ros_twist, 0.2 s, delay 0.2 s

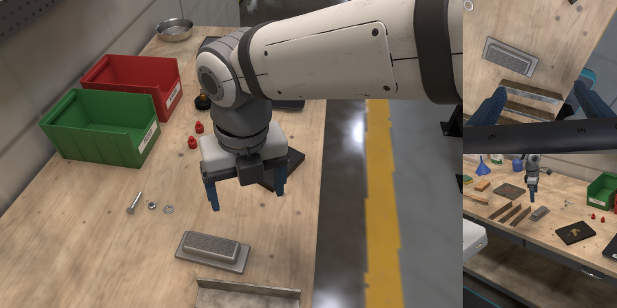R 340 411 181, 0 -1 -100, 45 -90 1, 92. Camera 41 330 590, 66 22 -71, 24 -97 -8

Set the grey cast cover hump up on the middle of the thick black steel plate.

twist: {linear: {x: -0.010, y: 0.045, z: -0.063}, angular: {x: -0.01, y: 0.00, z: 0.67}}
gripper: {position: 0.092}
